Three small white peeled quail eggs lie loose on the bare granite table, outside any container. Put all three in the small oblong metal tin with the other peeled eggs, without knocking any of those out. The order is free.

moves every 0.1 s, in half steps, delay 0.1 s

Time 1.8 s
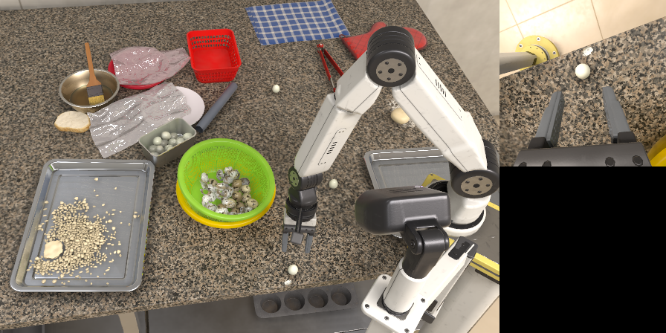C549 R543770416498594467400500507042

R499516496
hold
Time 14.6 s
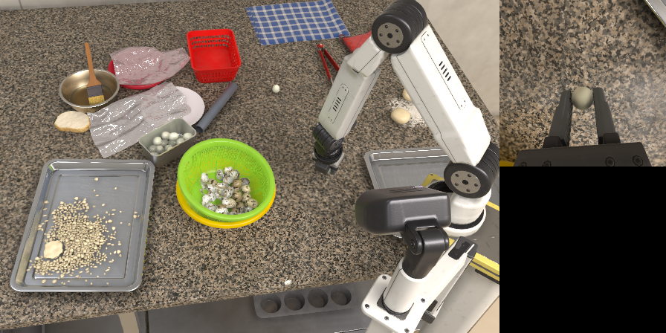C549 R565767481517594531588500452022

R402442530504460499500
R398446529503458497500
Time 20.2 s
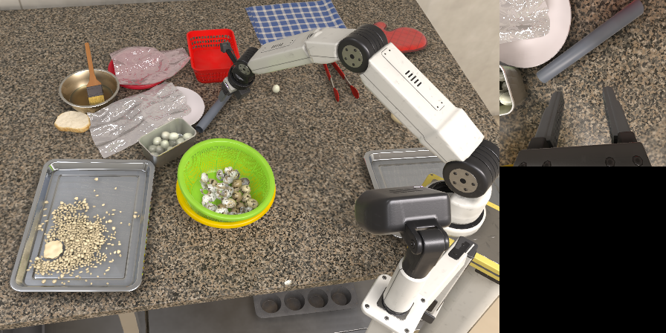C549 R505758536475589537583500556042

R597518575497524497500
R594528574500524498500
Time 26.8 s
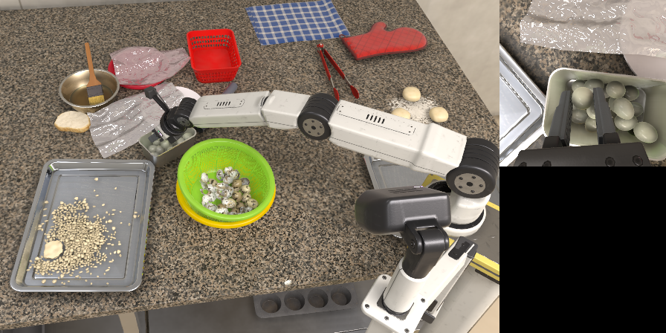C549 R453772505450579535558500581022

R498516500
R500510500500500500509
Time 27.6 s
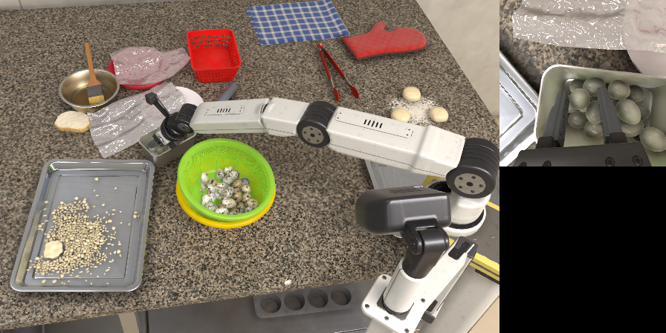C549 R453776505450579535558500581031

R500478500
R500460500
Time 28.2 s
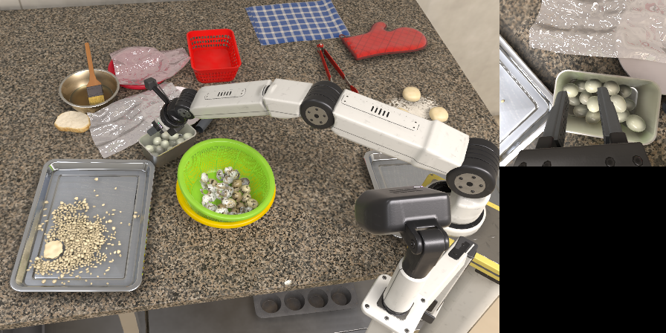C549 R454761505450579535558500581035

R529422485
R533442484
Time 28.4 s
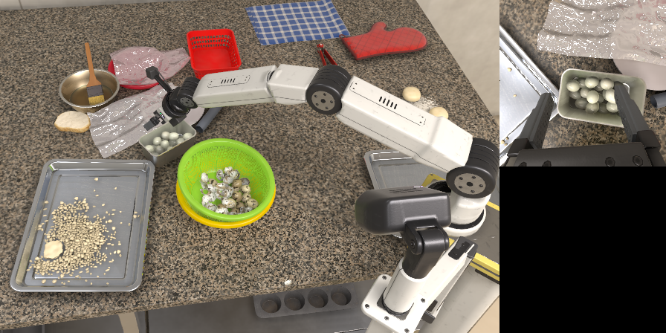C549 R456751503450579535558500581068

R533460484
R526476488
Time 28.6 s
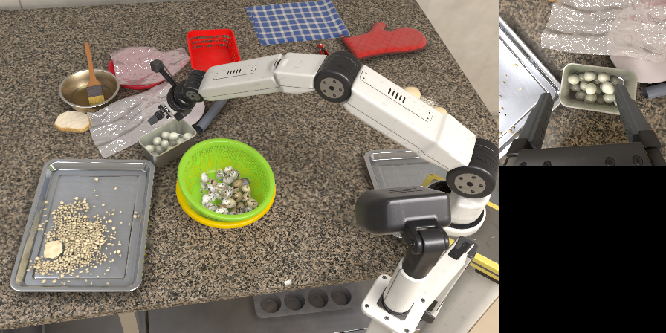C549 R460746502450579535558500582068

R517486492
hold
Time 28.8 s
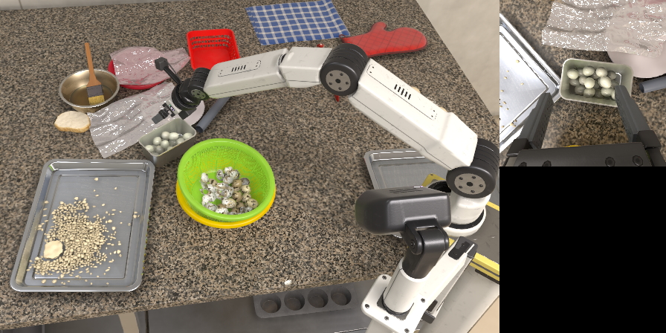C549 R462743500450579535558500581068

hold
R500500500
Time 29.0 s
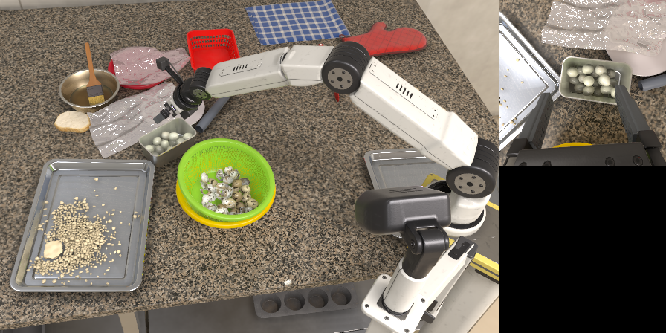C549 R463743500450579535558500582068

hold
hold
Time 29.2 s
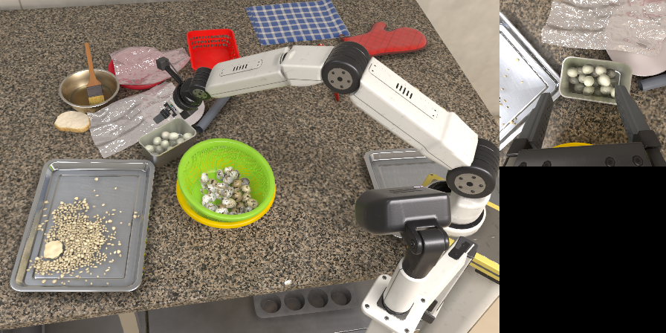C549 R463743500450579535558500581068

hold
hold
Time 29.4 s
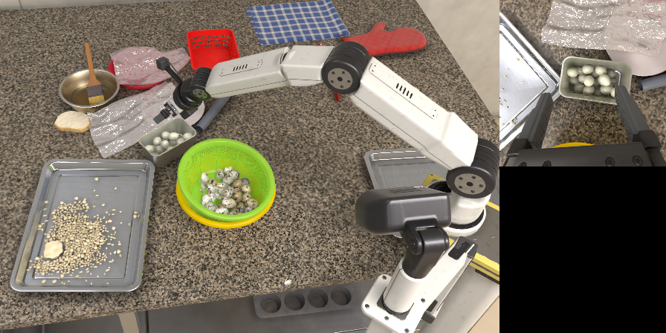C549 R463743500450579535558500581068

hold
hold
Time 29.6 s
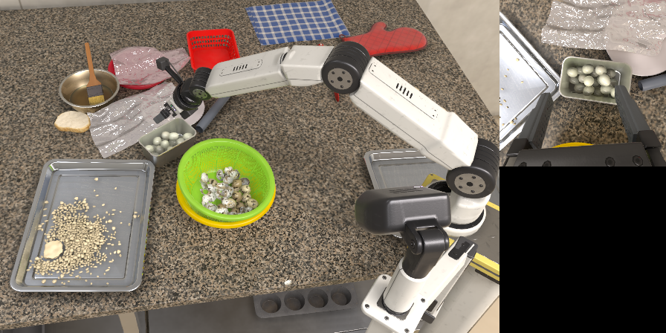C549 R463743500450579535558500581068

done
